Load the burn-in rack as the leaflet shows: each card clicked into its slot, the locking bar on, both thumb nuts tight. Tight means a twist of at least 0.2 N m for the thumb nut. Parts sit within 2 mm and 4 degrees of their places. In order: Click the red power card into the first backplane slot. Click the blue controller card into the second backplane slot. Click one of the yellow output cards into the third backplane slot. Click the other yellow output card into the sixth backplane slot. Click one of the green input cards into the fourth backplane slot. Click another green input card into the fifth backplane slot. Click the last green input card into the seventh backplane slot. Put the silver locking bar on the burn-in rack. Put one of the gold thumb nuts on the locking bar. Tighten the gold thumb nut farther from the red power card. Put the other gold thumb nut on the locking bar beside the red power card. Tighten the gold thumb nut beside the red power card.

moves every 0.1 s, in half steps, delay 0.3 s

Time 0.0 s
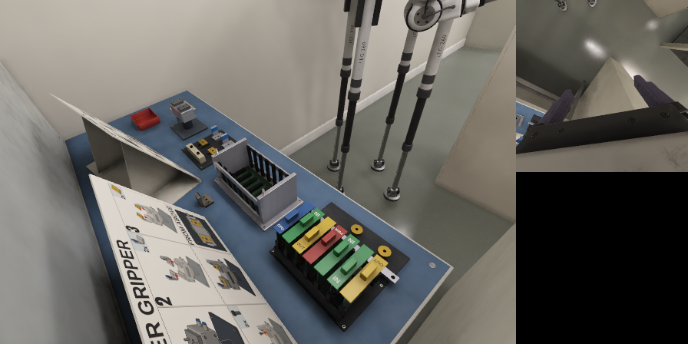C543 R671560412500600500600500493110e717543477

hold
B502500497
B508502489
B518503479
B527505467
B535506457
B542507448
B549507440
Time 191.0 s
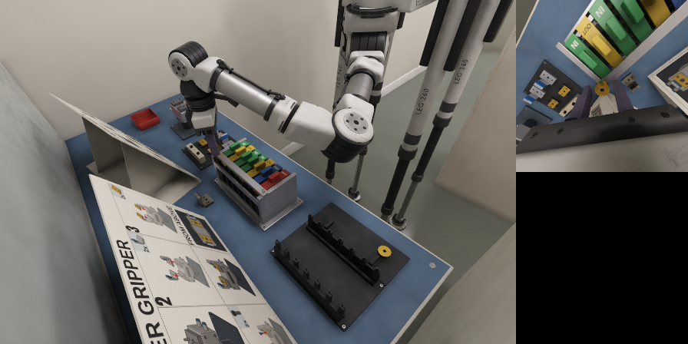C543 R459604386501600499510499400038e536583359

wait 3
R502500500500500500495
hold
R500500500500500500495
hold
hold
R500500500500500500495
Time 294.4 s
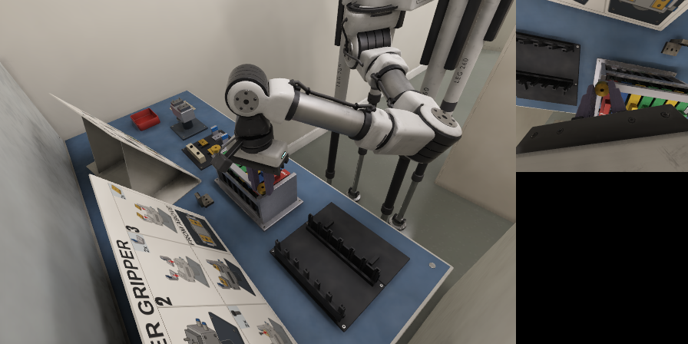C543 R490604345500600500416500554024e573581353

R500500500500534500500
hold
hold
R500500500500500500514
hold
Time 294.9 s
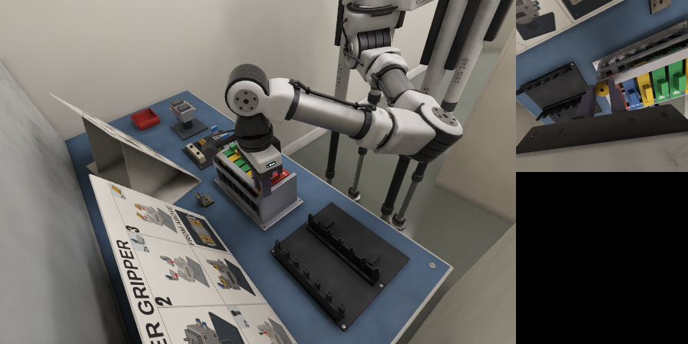C543 R490604345500600500454500589024e573581353

hold
hold
hold
hold
hold
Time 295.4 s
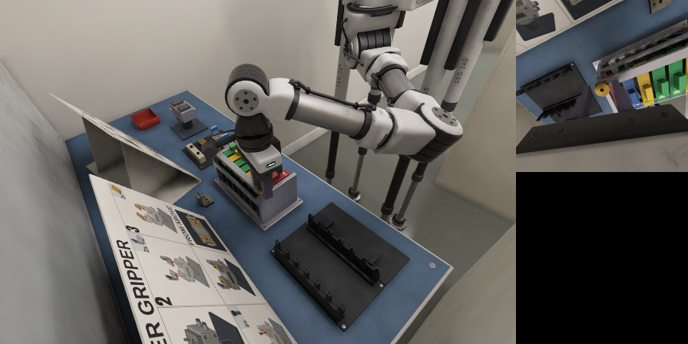C543 R490604345500600500454500589038e573581353

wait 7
R500500500500486500500
R500500500500462500500
R500500500500444500500
R500500500500436500500
R500500500500436500500
R500500500500436500500
R500500500500436500500
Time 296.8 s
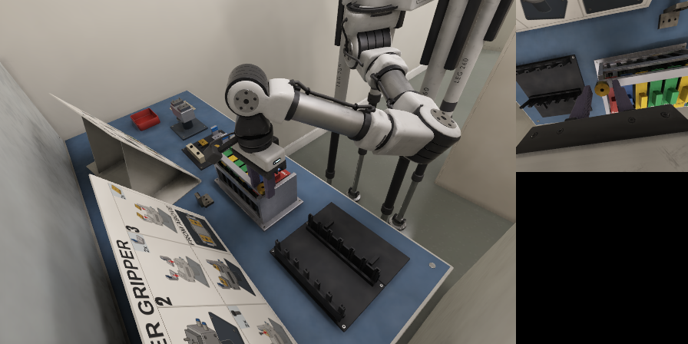C543 R490604345500600500430500572038e572582353

R500500500500436500500
R500500500500436500500
R500500500500436500500
R500500502500436500500
R500500502500436500500
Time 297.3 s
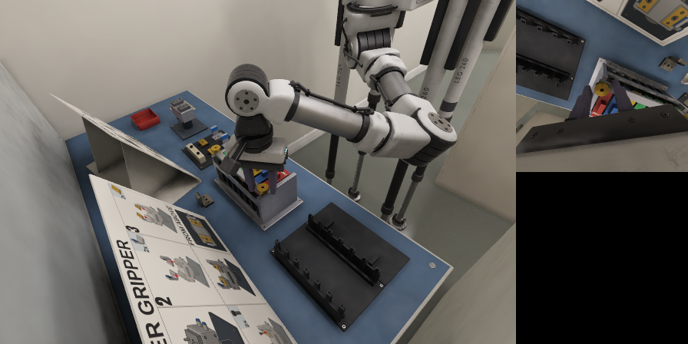C543 R490604345500600500402500521038e572583353

R502500500500436498500
R502500498500436498500
R500500498500436500500
R500500500500436500500
R500500502500436500500
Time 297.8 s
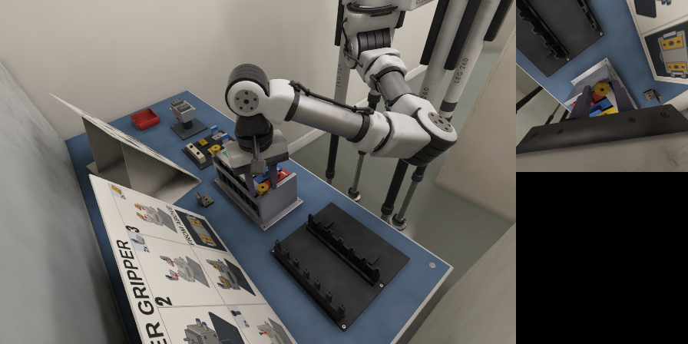C543 R491604345501600501407501464038e572583353

R500500500500436500500
R500500500500438500500
R500500500500438500500
R500500500500436500500
R500500500500436500500
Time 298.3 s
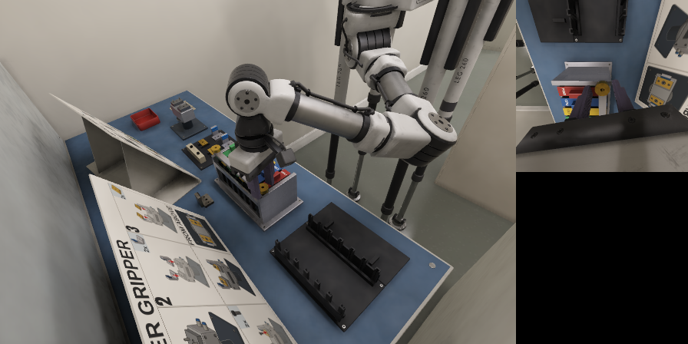C543 R491604345500600501442501418038e572584353

R500500500500436500500
R500500500500436500500
R500500500500436500500
R498500500500436500500
R498500500500436500500
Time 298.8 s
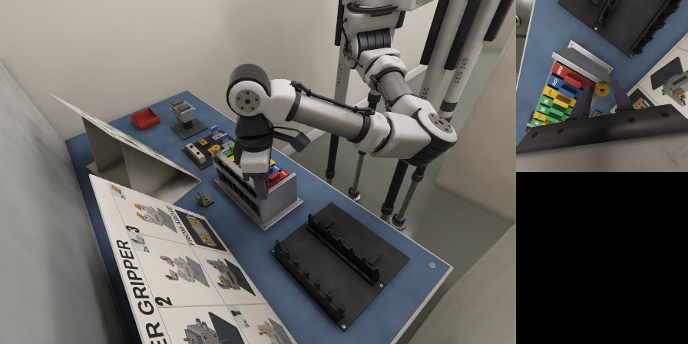C543 R490604345500600500490500400038e572584353

R500500500500450500500
R502500500500476500500
hold
hold
hold
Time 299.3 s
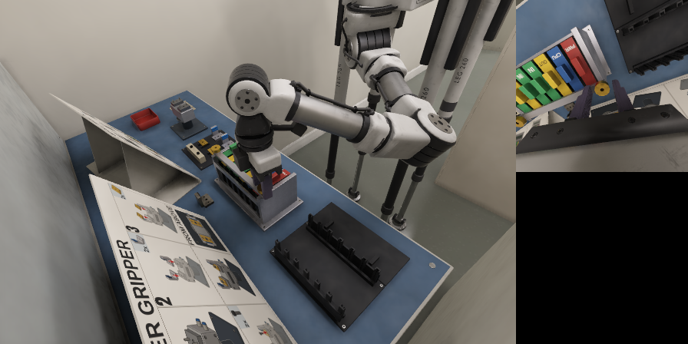C543 R490604345499600500546500411038e572584353

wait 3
R500500500500498500495
hold
R500500500500500500495
hold
R500500500500500500495
hold
R500500500500500500495
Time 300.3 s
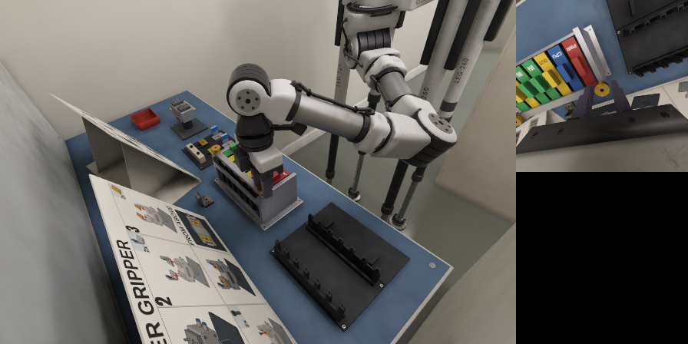C543 R490604345499600500546500411033e572584353

R500500500500500500495
hold
hold
R500500500500500500495
R500500500500500500495
hold
